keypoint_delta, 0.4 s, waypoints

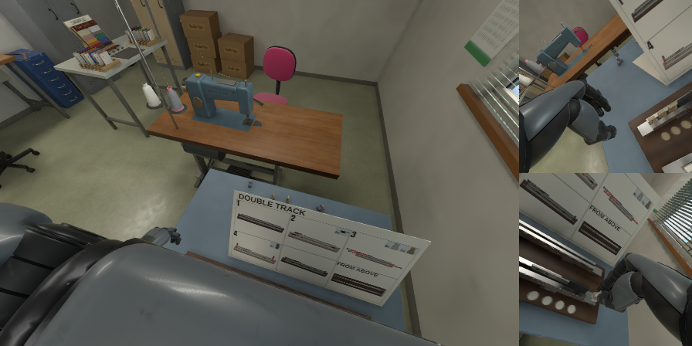R 304 667 -157, 2 100 5, 46 -5 89, 0, tips 17 35 124, 24 50 125, 6 52 124, -14 43 56. L -297 617 136, 0 100 -1, -30 0 -96, 29, tips 17 -24 124, 26 -70 125, 6 -70 125, -13 -40 67. Base. Camera 745, 0 81 59, 100 0 0

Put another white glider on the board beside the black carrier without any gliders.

R499509502500501499500501499t504515495i500495498m500497498r500500500 L500500500499501496501501505t500501500i500500500m500500500r500500499 B500500500
